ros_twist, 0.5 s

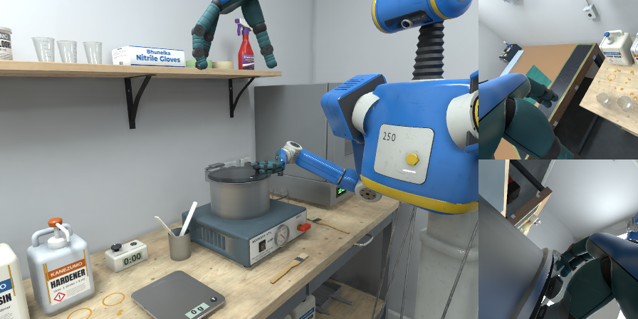R 336 -404 291, 100 -2 0, 2 100 0, 57, tips 15 11 125, 21 82 125, 5 83 125. L 604 99 598, 0 0 -100, -100 0 0, 96, tips 15 12 123, 21 -106 124, 4 -106 125. Base. Camera 795 573 549, -36 -91 -21, -93 38 -4

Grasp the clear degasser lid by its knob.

right_twist: {linear: {x: 0.000, y: 0.001, z: 0.000}, angular: {x: 0.00, y: -0.01, z: 0.00}}
right_gripper: {position: 0.045}
right_thumb: {thumb_x: 0.000, thumb_y: 0.014, thumb_z: 0.000}
right_index: {index_x: 0.000, index_y: -0.010, index_z: 0.000}
right_middle: {middle_x: 0.000, middle_y: -0.010, middle_z: 0.000}
left_twist: {linear: {x: 0.000, y: 0.000, z: 0.000}, angular: {x: 0.00, y: 0.00, z: 0.00}}
left_gripper: {position: 0.096}
left_thumb: {thumb_x: 0.000, thumb_y: 0.000, thumb_z: 0.000}
left_index: {index_x: 0.000, index_y: 0.000, index_z: 0.000}
left_middle: {middle_x: 0.000, middle_y: 0.000, middle_z: 0.000}
cmd_vel: {linear: {x: 0.000, y: 0.000}, angular: {z: 0.000}}
